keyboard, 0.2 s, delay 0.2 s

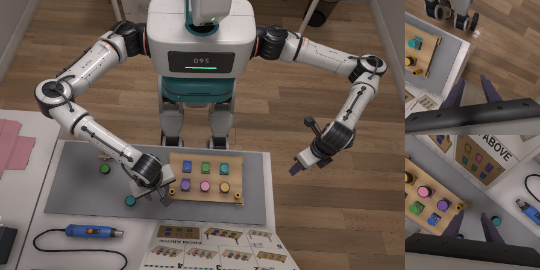R -111 902 210, 0 100 -1, -89 0 -45, 52. L 380 859 294, 0 100 0, 86 0 51, 49. Base. Camera 989, 4 90 43, 100 -5 0

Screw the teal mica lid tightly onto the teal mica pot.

R> a36 f7 s4 q18
